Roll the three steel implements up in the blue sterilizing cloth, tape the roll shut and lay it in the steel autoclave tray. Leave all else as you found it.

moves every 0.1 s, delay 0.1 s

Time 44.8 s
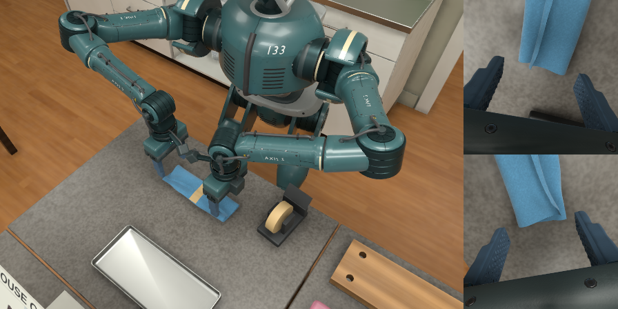C551 R457706406500600500438500422079e405634457 L496705376500600500562500579082e569637362

hold
R500501499 L500500500500500500500
R500502500 L500502500
R499509501 L500509501
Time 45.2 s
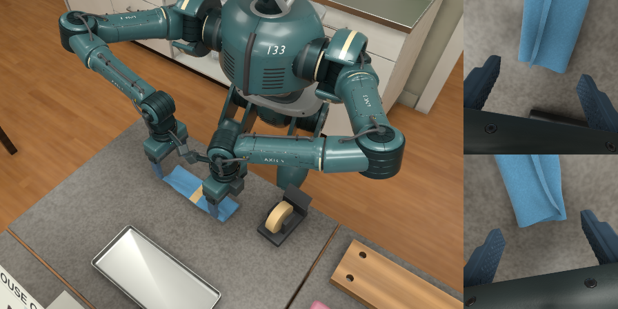C551 R457706406500600500438500422082e405635457 L496705377500600500562500578082e569637362

R498517502500499500500 L501517503500499500500
R498522502 L501522503
R499522501 L501523501
R499519500 L500520500
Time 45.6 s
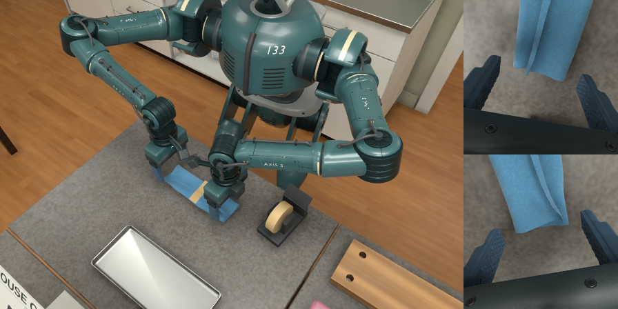C551 R457714407500600500439500421082e404639456 L496712377500600500561500579082e568642362

R500515500 L500515500
R500509501 L500508500
hold
hold
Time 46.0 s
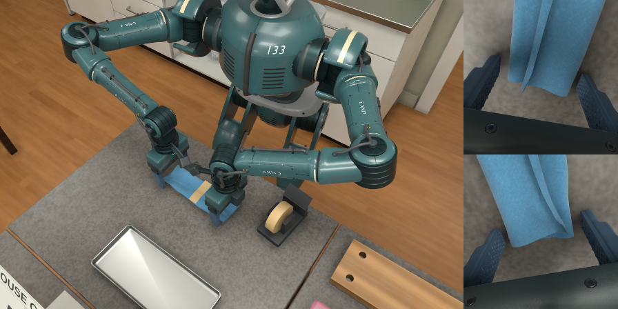C551 R457719407500600500439500421082e404641456 L496718377500600500561500579082e567644362

R500500499500500500460 L500500500500500500460
R500500499500500500460 L500500500500500500460
R500500499500500500460 L500500499500499500460
R499500499500500500460 L500500499500499500460
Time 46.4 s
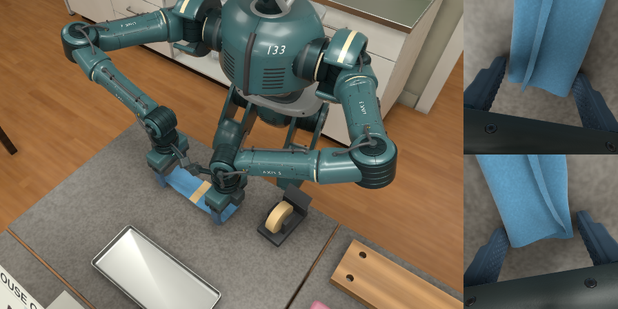C551 R457719407500600500439500421065e404641456 L496718377500600500561500579062e567644362

R500500500500500500490 L500500499500500500490
R500500500500500500490 L500500500500500500490
R500500500500500500490 L500500500500500500490
R500500500500500500490 L500500500500500500490
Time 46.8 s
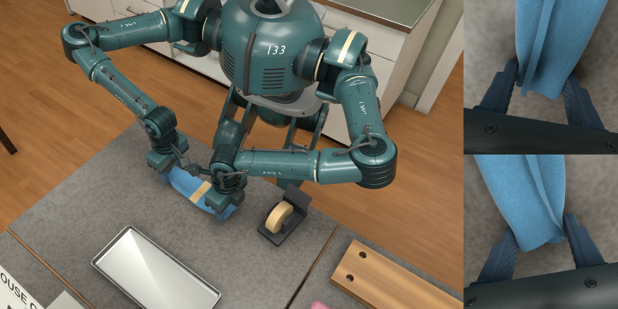C551 R457719407500600500439500421040e404641456 L496718377500600500561500579039e567644362

R500500500500500500490 L500500500500500500490
R500500500500500500490 L500500500500500500490
R500500500500500500490 L500500500500500500490
R500500500500500500490 L500500500500500500490
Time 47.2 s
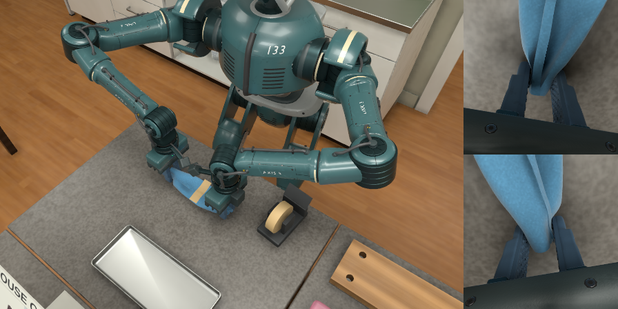C551 R457719407500600500439500421020e404641456 L496718377500600500561500579019e567644362

R500500500500500500490 L500500500500500500493
R500500500500500500493 L500500500500500500493
R500500500500500500495
hold
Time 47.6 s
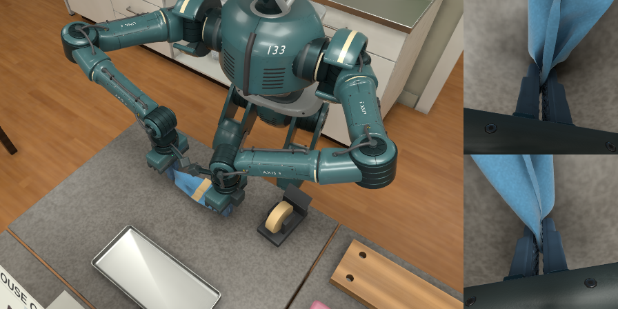C551 R457719407500600500439500421004e404641456 L496718377500600500561500579005e567644362

hold
hold
L500500500500500500490
hold
hold
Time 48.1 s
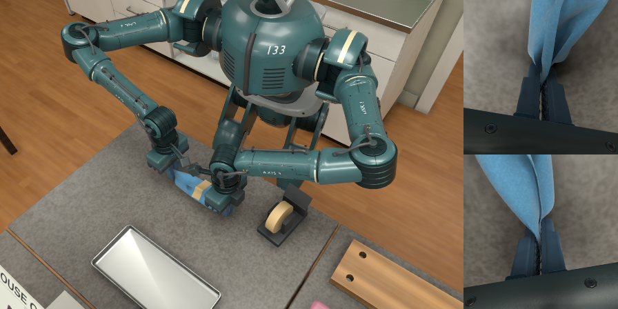C551 R457719407500600500439500421004e404641456 L496718377500600500561500579004e567644362

hold
hold
hold
hold
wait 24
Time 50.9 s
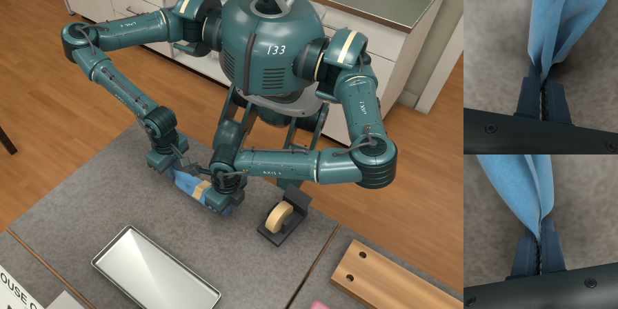C551 R457719407500600500439500421004e404641456 L496718377500600500561500579004e567644362

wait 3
R499501500
R499501499 L499501499
R499500499
hold
R499500499 L500500499
hold
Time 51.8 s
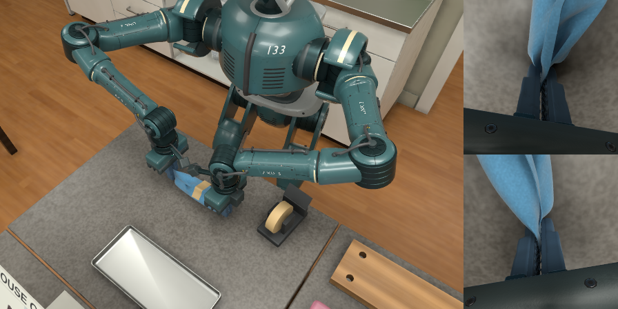C551 R456719406500600500439500421004e404641456 L495718377500600500561500579004e567644362

R499501499 L499500499
hold
hold
hold
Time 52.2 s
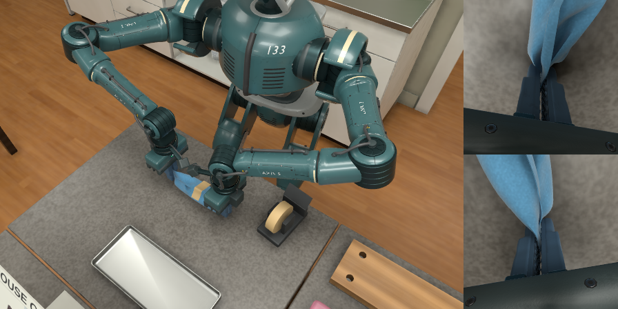C551 R456719406500600500439500421004e404641456 L495718377500600500561500579004e567644362

R500489499e500490502 L500489499
R499478496499500501500 L498477496
R495472485498500502500 L494472486498500501500e500483502
R489473473497499502500 L489473474497500502500
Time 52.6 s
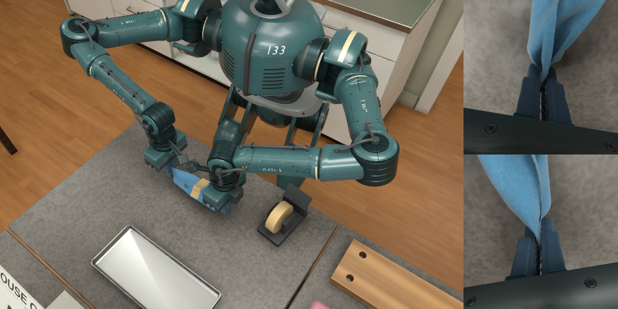C551 R455711403499600499439498421004e405637456 L494710374499600499561501579004e567640362

R485476464496499503500 L485476465496500503500
R484481461496500503500 L484481461495500503500
R483487457495500504500 L483488457494499504500
R481494453494500504500e512499482 L481495454494499504500e489500501
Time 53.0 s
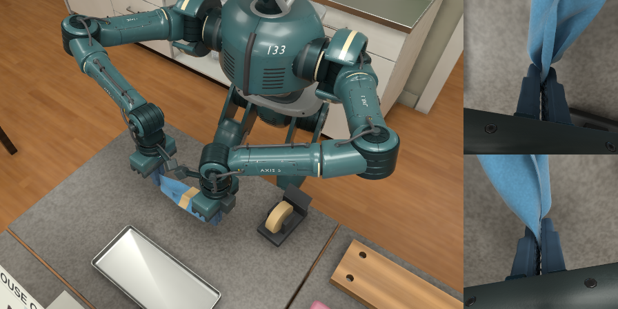C551 R448703387494600493440491421004e408634451 L487702358495600493560509579004e565638363

R480499450494499504500e514501480 L480499452494500504500e486504501
R479501450494499504500e516504479 L480501451494500505500e484505501
R479501450494500505500e517507478 L480502451494499505500e482506503
R480502452493500505500e518508478 L481502453494499504500
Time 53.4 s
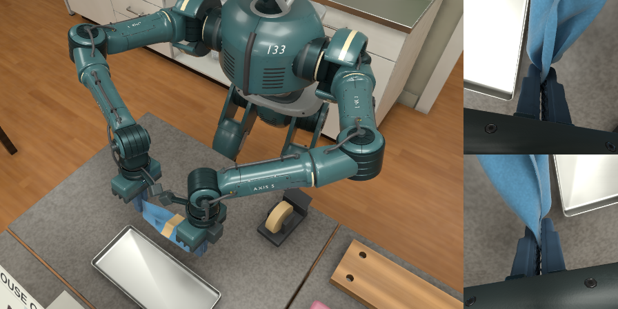C551 R440703366489598486441482421004e415636442 L479702338489598485559518579004e558640363

R483507457494500504500e518510480 L483507458495500504500
R486514465495500503500 L486514466495500503500
R490520474496499502500 L490521474496500503500
R492523481497499502500 L492523482497500502500
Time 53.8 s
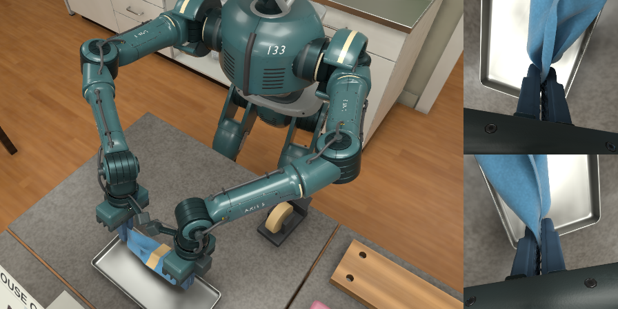C551 R434708351485597479442474422004e422641434 L473707323485597480558526577004e550646365

R495522489 L496522490
R498519495 L498518496
R499510499 L500510499
hold
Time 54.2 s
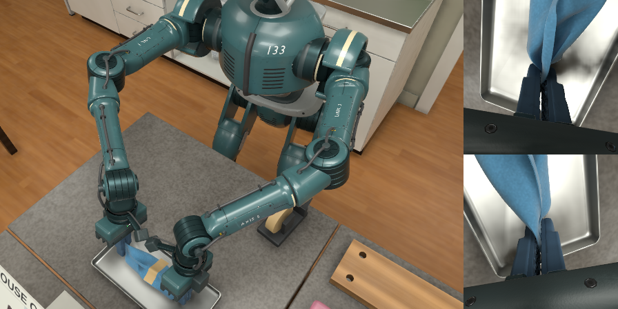C551 R432716348484596478443473422004e424646432 L472715320484596478558527577004e547650365

L500500500
hold
hold
hold
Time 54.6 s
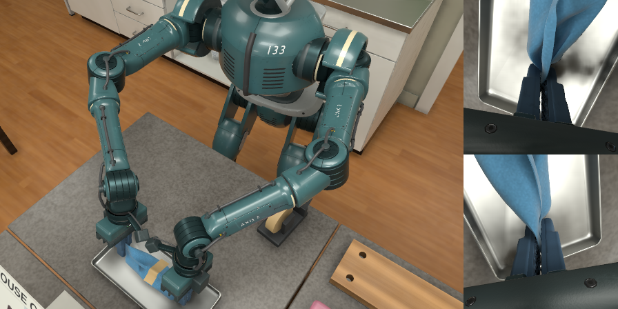C551 R432716348484596478443473423004e424646432 L472715320484596478558527577004e547650365

R500500500500500500511 L500499500499499501511
R500498500 L500498500
R500496500500500500520 L500496500500500500524
R500494501 L500494500
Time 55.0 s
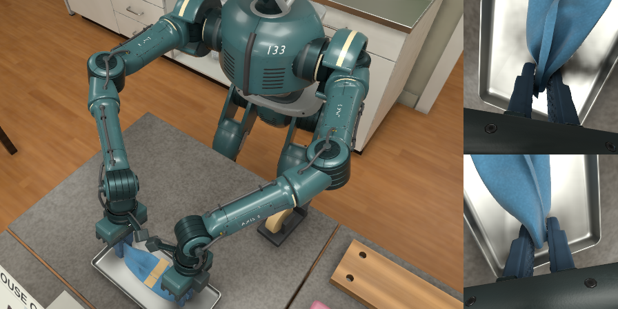C551 R432715348484596478443473423024e424646432 L472714320483596478557528577024e548650365

R499492501500500500522 L501491499500500500522
R497484502 L504484498
R495477505e494483508 L507477496
R496471511501500499500e491480511 L511471499501500499500
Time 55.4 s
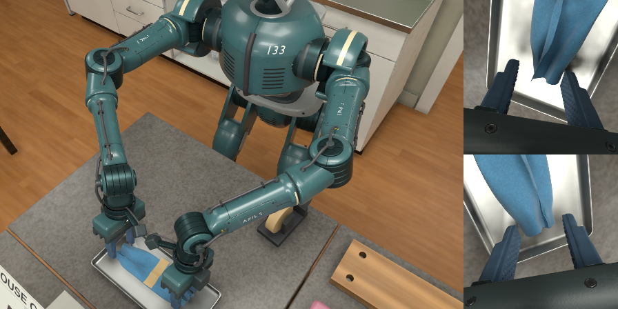C551 R431709349484596478443472423046e422642434 L473707319483596478557528577046e550647365

R499468517502500498500 L515468505503500498500
R504465524504500497500 L521466512504500497500
R510465530506500496500 L525465518506500496500e522477498
R513465533507500496500 L528464521507500495500e523476500
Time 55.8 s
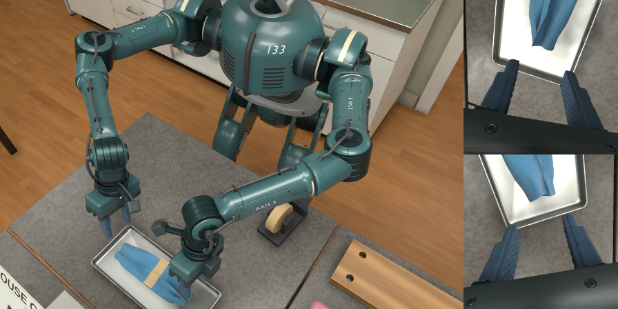C551 R433694359488598483442479421046e417634440 L481693323487598483558521579046e557639364

R512467532507500496500 L527466520506500495500
R507479521 L517479513504500497500
L505493505
hold
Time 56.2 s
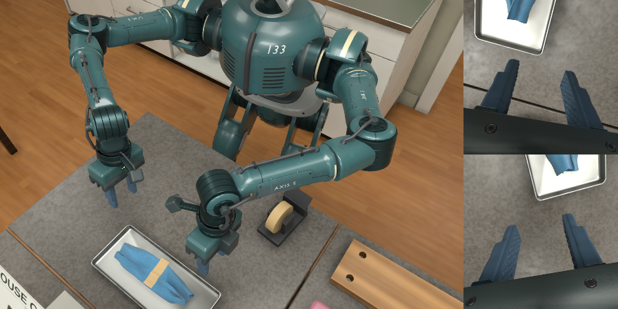C551 R436685368491599488441485421046e415629445 L489684329491599488559514580046e563633364

L500501500
R501500500
hold
hold
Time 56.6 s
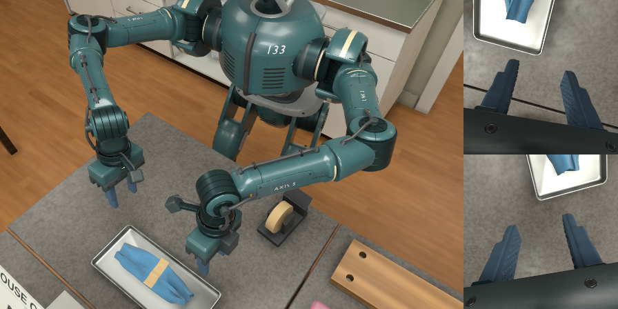C551 R436685367491599489441486420046e415629444 L489684329492599489559514580046e563633364

hold
hold
hold
hold
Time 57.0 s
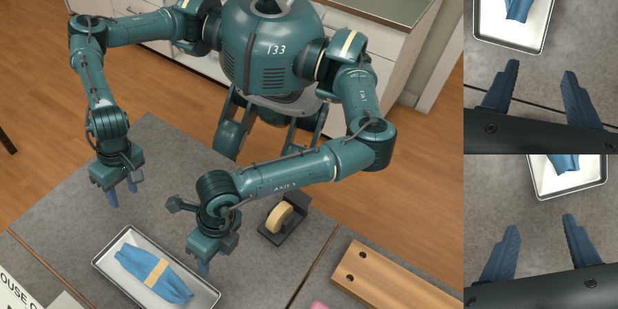C551 R436685367491599489441486420046e415629444 L489684329492599489559514580046e563633364

hold
hold
hold
hold
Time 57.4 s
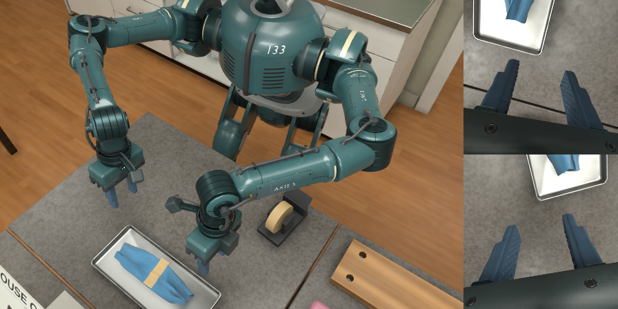C551 R436685367491599489441486420046e415629444 L489684329492599489559514580046e563633364

done
